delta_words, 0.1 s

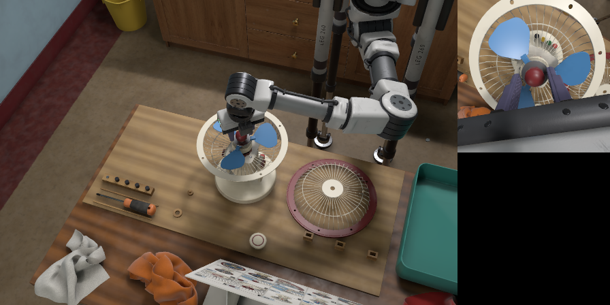R -56 1059 777, -6 98 18, 95 0 33, 42. Base. Camera 1297, -7 83 56, 100 8 0

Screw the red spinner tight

R down 1 tipnear 7 tipright 2 B500500500
